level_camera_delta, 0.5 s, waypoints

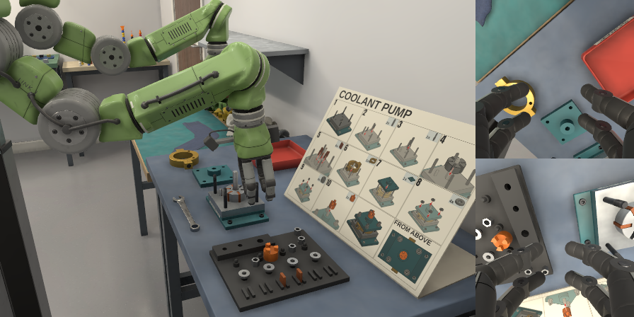R 37 375 736, 12 99 4, -15 -2 99, 23, tips 18 -19 146, 18 19 147, -18 19 146, -18 -19 146. L -59 311 1188, 0 100 0, 95 0 -32, 55, tips 19 35 146, 18 -36 146, -18 -35 147, -18 35 146. Base. Camera 481, 0 38 93, 100 1 0

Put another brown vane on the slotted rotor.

R530517427498401501499i500500500m500500500r500500500 L500500500500500500499t500500500i500499500m500500500r500500500 B500500500
